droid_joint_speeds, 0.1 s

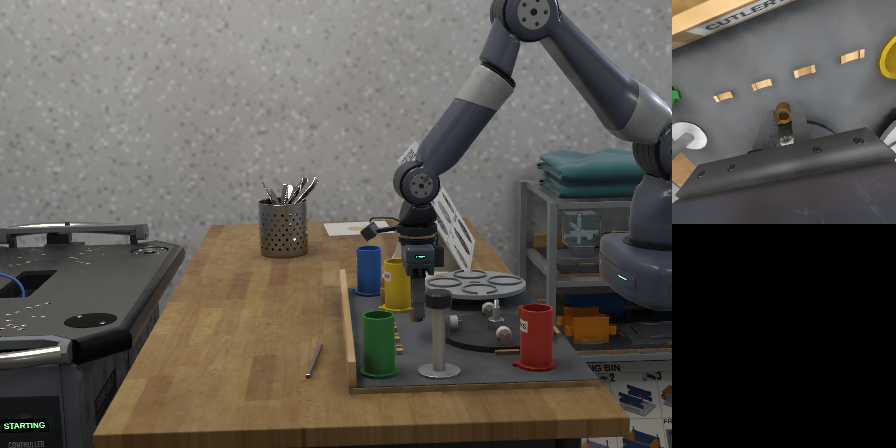R joints -5 54 87 0 39 7, 524 43 61, 0 0 -100, -4 -100 0, 21. Torso joints 520. Base. Camera 752 1704 534, -5 -98 -19, -100 6 -3

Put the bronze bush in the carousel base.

[-0.01, -0.31, 0.09, 0.00, 0.23, 0.01, 0.85, 0.000, 0.000, 0.000, 0.00]
